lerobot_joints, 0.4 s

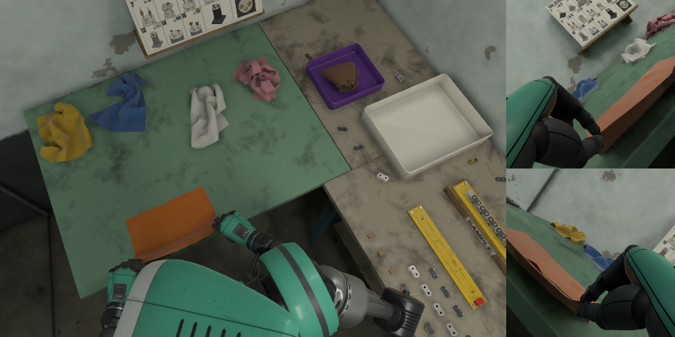R joints -43 43 -10 134 -48 -5 70, 317 -126 873, 53 31 -78, 68 39 62, 0, tips 15 40 126, 17 53 126, 6 45 63, -11 43 56, -22 42 51. L joints -34 61 -23 134 -74 -22 105, 316 125 874, 54 -31 -78, -68 39 -62, 0, tips 15 -39 123, 17 -54 125, 6 -45 63, -10 -43 56, -22 -42 51. Torso joints 311. Base. Camera -5 -93 2042, 35 -17 -92, -45 -89 0
{"right_j1.pos": -43.2, "right_j2.pos": 42.6, "right_j3.pos": -10.2, "right_j4.pos": 134.2, "right_j5.pos": -48.5, "right_j6.pos": -5.5, "right_j7.pos": 69.8, "right_grip.pos": 0, "right_thumb_x.pos": 15.0, "right_thumb_y.pos": 39.7, "right_thumb_z.pos": 125.8, "right_index_x.pos": 16.8, "right_index_y.pos": 53.1, "right_index_z.pos": 126.1, "right_middle_x.pos": 6.3, "right_middle_y.pos": 45.0, "right_middle_z.pos": 62.8, "right_ring_x.pos": -10.5, "right_ring_y.pos": 43.0, "right_ring_z.pos": 55.7, "right_little_x.pos": -22.2, "right_little_y.pos": 42.2, "right_little_z.pos": 50.7, "left_j1.pos": -34.4, "left_j2.pos": 60.9, "left_j3.pos": -23.3, "left_j4.pos": 134.4, "left_j5.pos": -74.1, "left_j6.pos": -22.0, "left_j7.pos": 104.9, "left_grip.pos": 0, "left_thumb_x.pos": 15.5, "left_thumb_y.pos": -39.1, "left_thumb_z.pos": 123.5, "left_index_x.pos": 16.6, "left_index_y.pos": -53.8, "left_index_z.pos": 124.8, "left_middle_x.pos": 6.5, "left_middle_y.pos": -44.8, "left_middle_z.pos": 62.7, "left_ring_x.pos": -10.4, "left_ring_y.pos": -43.1, "left_ring_z.pos": 55.7, "left_little_x.pos": -21.9, "left_little_y.pos": -42.2, "left_little_z.pos": 51.1, "t1.pos": 310.6, "forward.pos": 0.0, "left.pos": 0.0, "turn_left.pos": 0.0}

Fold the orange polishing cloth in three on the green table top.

{"right_j1.pos": -24.5, "right_j2.pos": 65.9, "right_j3.pos": -22.6, "right_j4.pos": 140.3, "right_j5.pos": -25.3, "right_j6.pos": -26.2, "right_j7.pos": 68.5, "right_grip.pos": 0, "right_thumb_x.pos": 16.5, "right_thumb_y.pos": 56.2, "right_thumb_z.pos": 120.1, "right_index_x.pos": 19.3, "right_index_y.pos": 36.2, "right_index_z.pos": 120.0, "right_middle_x.pos": 6.3, "right_middle_y.pos": 44.7, "right_middle_z.pos": 62.9, "right_ring_x.pos": -10.7, "right_ring_y.pos": 43.3, "right_ring_z.pos": 55.5, "right_little_x.pos": -21.6, "right_little_y.pos": 41.4, "right_little_z.pos": 51.0, "left_j1.pos": -14.4, "left_j2.pos": 71.5, "left_j3.pos": -33.4, "left_j4.pos": 140.6, "left_j5.pos": -30.5, "left_j6.pos": -30.2, "left_j7.pos": 77.5, "left_grip.pos": 0, "left_thumb_x.pos": 15.7, "left_thumb_y.pos": -47.9, "left_thumb_z.pos": 120.5, "left_index_x.pos": 17.9, "left_index_y.pos": -45.2, "left_index_z.pos": 120.8, "left_middle_x.pos": 6.5, "left_middle_y.pos": -44.8, "left_middle_z.pos": 62.5, "left_ring_x.pos": -10.6, "left_ring_y.pos": -43.5, "left_ring_z.pos": 55.5, "left_little_x.pos": -21.5, "left_little_y.pos": -42.2, "left_little_z.pos": 51.0, "t1.pos": 310.6, "forward.pos": 0.0, "left.pos": 0.0, "turn_left.pos": 0.0}
